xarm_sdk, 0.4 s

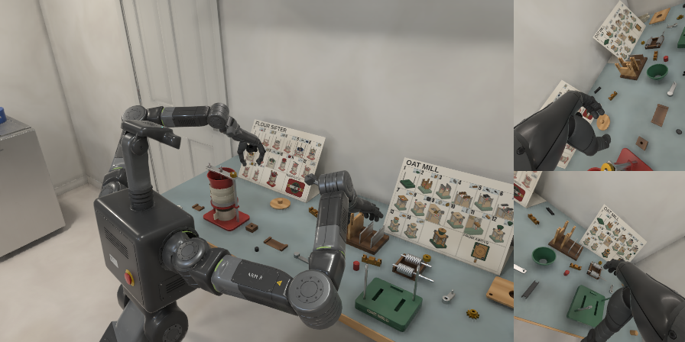R 456 -377 275, 1 0 -100, 100 0 1, 96, tips 13 -27 114, 21 122 114, 4 122 115, -13 123 111, -29 119 91. L 518 134 303, 0 0 -100, -91 42 0, 38, tips 15 -20 124, 24 -73 126, 7 -73 125, -10 -40 66, -22 -39 60. Base. Camera -385 -963 991, 57 68 -46, 74 -67 -6
right.set_servo_cartesian([456.0, -377.1, 274.6, 179.5, 0.1, 90.3])
right.set_gripper_position(850)
right.move_thumb(13.1, -27.4, 113.7)
right.move_index(21.3, 121.6, 114.1)
right.move_middle(4.2, 122.1, 114.8)
right.move_ring(-12.6, 122.7, 111.5)
right.move_little(-28.7, 118.7, 90.5)
left.set_servo_cartesian([517.8, 134.2, 303.2, -179.8, 0.2, -115.0])
left.set_gripper_position(339)
left.move_thumb(14.9, -19.9, 123.9)
left.move_index(23.6, -73.0, 125.6)
left.move_middle(6.7, -73.5, 124.8)
left.move_ring(-10.2, -40.1, 65.8)
left.move_little(-21.6, -38.8, 59.5)
base.move(0.0, 0.0, 0.0)

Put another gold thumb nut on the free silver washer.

right.set_servo_cartesian([459.8, -379.9, 271.8, 179.7, 0.0, 90.3])
right.move_thumb(15.0, -28.2, 112.9)
right.move_index(21.3, 121.8, 113.3)
right.move_ring(-12.5, 122.3, 111.8)
right.move_little(-28.9, 118.6, 90.6)
left.set_servo_cartesian([521.7, 131.1, 301.5, -180.1, 0.2, -115.0])
left.set_gripper_position(342)
left.move_thumb(14.8, -20.0, 123.9)
left.move_index(23.6, -73.7, 125.5)
left.move_middle(6.7, -73.4, 124.9)
left.move_ring(-10.2, -40.4, 65.8)
left.move_little(-21.4, -38.8, 59.6)
base.move(78.4, -67.1, -8.0)
